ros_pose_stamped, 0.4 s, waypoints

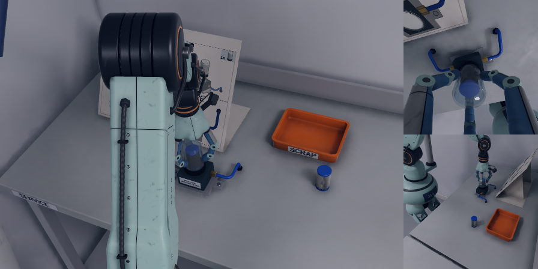R 428 170 96, 0 0 -100, -71 -70 0, 43, tips 0 -31 146, 23 16 146, -28 12 146. Base. Camera -214 -246 917, 61 37 -70, 43 -90 -10
pose: {position: {x: 0.4282, y: 0.1696, z: 0.0965}, orientation: {x: 0.922, y: -0.388, z: -0.001, w: 0.001}}
gripper: {position: 0.0434}
thumb: {thumb_x: 0.0000, thumb_y: -0.0314, thumb_z: 0.1461}
index: {index_x: 0.0226, index_y: 0.0157, index_z: 0.1459}
middle: {middle_x: -0.0275, middle_y: 0.0125, middle_z: 0.1463}
base: {forward: 0.0000, left: 0.0000, turn_left: 0.000}

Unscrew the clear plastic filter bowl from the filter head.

pose: {position: {x: 0.4266, y: 0.1700, z: 0.0985}, orientation: {x: 0.969, y: -0.248, z: -0.001, w: 0.001}}
gripper: {position: 0.0290}
thumb: {thumb_x: 0.0000, thumb_y: -0.0054, thumb_z: 0.1352}
index: {index_x: -0.0044, index_y: -0.0043, index_z: 0.1289}
middle: {middle_x: 0.0075, middle_y: -0.0015, middle_z: 0.1275}
